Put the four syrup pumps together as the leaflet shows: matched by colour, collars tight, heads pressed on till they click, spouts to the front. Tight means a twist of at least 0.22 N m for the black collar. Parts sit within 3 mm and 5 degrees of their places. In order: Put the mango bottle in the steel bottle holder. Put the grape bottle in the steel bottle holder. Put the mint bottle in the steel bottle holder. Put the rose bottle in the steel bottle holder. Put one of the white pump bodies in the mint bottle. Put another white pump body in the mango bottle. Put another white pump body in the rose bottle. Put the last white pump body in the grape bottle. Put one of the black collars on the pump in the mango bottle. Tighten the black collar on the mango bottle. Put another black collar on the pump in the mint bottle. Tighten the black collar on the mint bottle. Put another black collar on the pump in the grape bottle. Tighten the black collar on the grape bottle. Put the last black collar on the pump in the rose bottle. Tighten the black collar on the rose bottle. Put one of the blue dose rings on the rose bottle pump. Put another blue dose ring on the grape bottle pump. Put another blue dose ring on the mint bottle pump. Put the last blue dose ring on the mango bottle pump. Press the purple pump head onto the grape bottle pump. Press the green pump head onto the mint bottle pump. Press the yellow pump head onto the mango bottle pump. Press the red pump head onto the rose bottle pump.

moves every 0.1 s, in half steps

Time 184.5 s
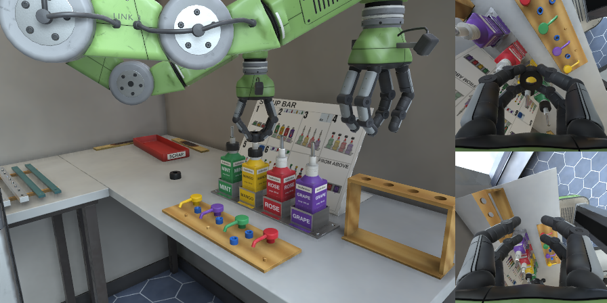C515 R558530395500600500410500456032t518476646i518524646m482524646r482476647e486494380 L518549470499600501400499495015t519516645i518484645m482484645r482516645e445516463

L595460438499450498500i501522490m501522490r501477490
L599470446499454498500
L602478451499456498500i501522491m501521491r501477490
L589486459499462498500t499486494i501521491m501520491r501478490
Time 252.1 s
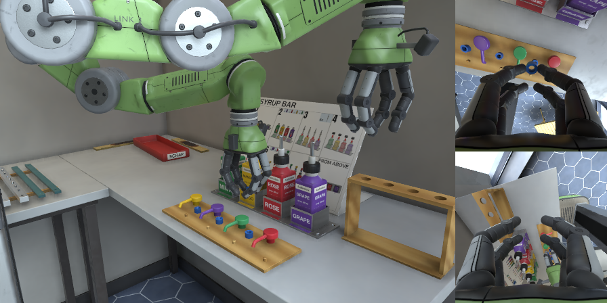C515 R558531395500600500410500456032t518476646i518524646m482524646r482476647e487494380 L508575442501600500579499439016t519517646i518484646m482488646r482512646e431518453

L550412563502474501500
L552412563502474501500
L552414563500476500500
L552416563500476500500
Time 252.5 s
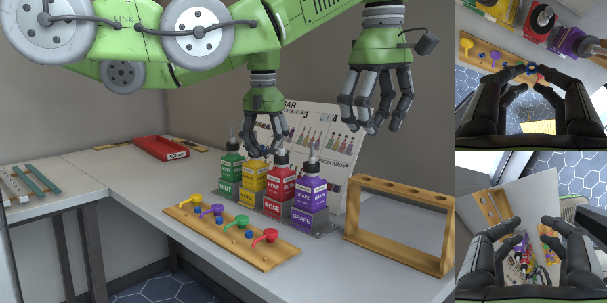C515 R558531395500600500410500456032t518476646i518524646m482524646r482476647e487494380 L521554457501600500591499458016t519517646i518484646m482488646r482512646e443509457

L548424562500478500500
L546436557500482500500
L535464544502486501500
L521492529502492501500
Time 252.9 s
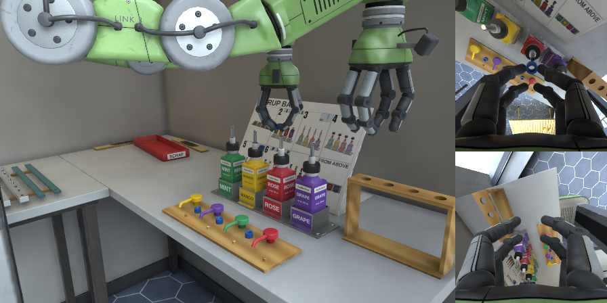C515 R558531395500600500410500456032t518476646i518524646m482524646r482476647e486494380 L530544468500600500595500469016t519517646i518484646m482488646r482512646e455499461

L508508515
L500512506
L496510501501500498500
L496506499
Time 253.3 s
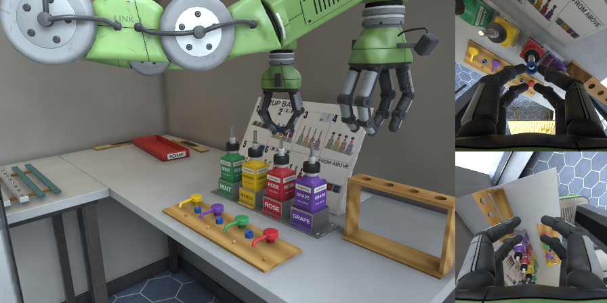C515 R558530395500600500410500456032t518476646i518524646m482524646r482476647e486494380 L531546469500600500595500470016t519517646i518484646m482488646r482512646e456500462

L498502499
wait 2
L496498501
L496500501
L498508499
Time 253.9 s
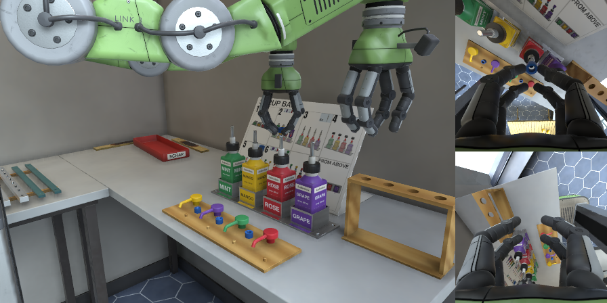C515 R558531395500600500410500456032t518476646i518524646m482524646r482476647e486494380 L531547469500600500595500470016t519517646i518484646m482488646r482512646e456500462

L499516498
L498526499
L498532501
L498538501
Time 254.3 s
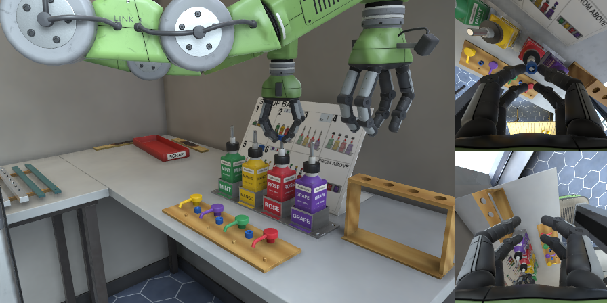C515 R558531395500600500410500456032t518476646i518524646m482524646r482476647e486494380 L532552469500600500595500470016t519517646i518484646m482488646r482512646e456503462

L496536499
L496522499
hold
hold
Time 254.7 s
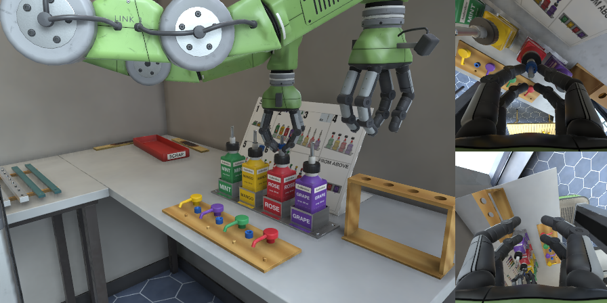C515 R558530395500600500410500456032t518476646i518524646m482524646r482476647e486494380 L532557469500600500595500470015t519516646i518485646m482488646r482512646e455505462

L498498501i500502500
L498496501t500499500i500501500
Lt500501500i500499500m500499500r500501500
L496496501t500502500i500499500m500498500r500502500
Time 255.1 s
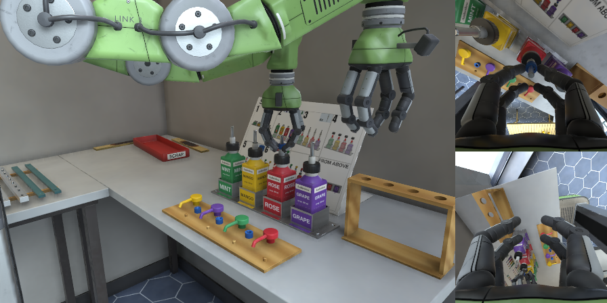C515 R558531395500600500410500456032t518476646i518524646m482524646r482476647e486494380 L532557469500600500595500470017t519517646i518484647m482488646r482512646e455505462

Lt500503500i500498500m500497500r500503500
Lt500503500i500497500m500497500r500503500
L498498501t500505500i500495500m500493500r500507500
Lt500503500m500493501r500507501
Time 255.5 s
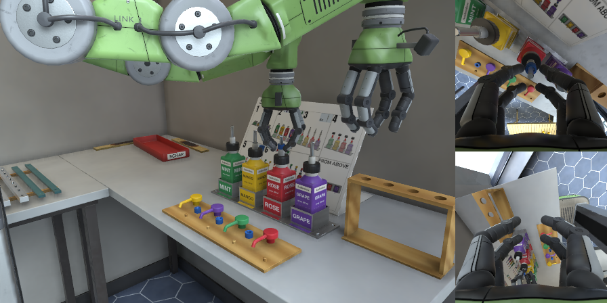C515 R558531395500600500410500456032t518476646i518524646m482524646r482476647e486494380 L532557469500600500595500470025t519521646i518480647m482483646r482517646e455505462

Lm500494501r500506501
R495500503t500502500i500498500m500498500r500502499 L498494501i500498500m500496501
R481514513i500496499m500496499r500505498 L496474499r500502500
R465530527t500508498i500488497m500488497r500514496 L496454501
